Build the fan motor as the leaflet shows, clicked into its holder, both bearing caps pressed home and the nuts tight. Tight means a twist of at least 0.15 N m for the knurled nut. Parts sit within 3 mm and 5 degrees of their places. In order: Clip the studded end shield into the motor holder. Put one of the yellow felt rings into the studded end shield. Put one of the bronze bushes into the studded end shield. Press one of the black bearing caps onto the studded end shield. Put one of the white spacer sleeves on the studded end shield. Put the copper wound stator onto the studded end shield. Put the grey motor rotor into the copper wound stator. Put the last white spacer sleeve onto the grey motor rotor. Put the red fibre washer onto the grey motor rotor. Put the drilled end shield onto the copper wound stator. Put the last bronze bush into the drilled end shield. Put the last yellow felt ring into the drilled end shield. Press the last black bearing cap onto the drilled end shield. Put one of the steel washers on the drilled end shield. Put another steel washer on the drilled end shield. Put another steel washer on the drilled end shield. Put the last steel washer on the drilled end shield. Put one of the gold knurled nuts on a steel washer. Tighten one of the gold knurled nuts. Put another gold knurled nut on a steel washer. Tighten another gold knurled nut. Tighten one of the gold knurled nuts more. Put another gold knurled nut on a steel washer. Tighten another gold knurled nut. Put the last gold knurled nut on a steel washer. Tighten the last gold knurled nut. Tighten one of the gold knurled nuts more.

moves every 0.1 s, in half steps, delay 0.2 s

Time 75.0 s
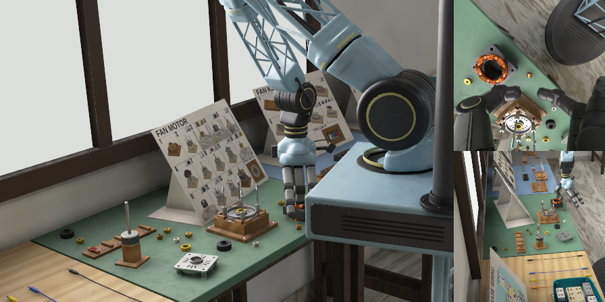C517 R539661663500600500502500400028t500473658i530625657m500524660r470625656e498497610

R500502500
R500502500
R500502500
R500502500
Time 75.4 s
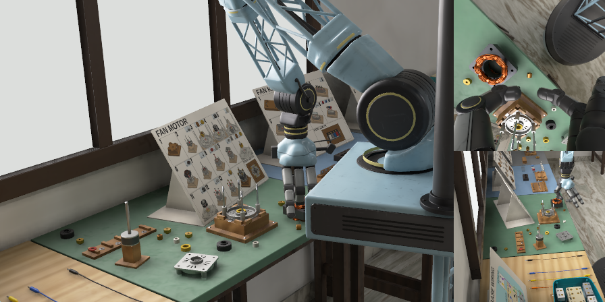C517 R539661663500600500502500400028t500473658i530625657m500524660r470625656e498497610

R500502500
R500502500
R500502500
R500502500
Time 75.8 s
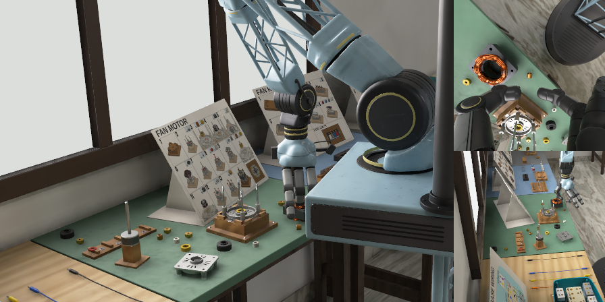C517 R539662663500600500502500400028t500473658i530625657m500524660r470625656e498498611

R500502500
R502502499
R502504499
hold
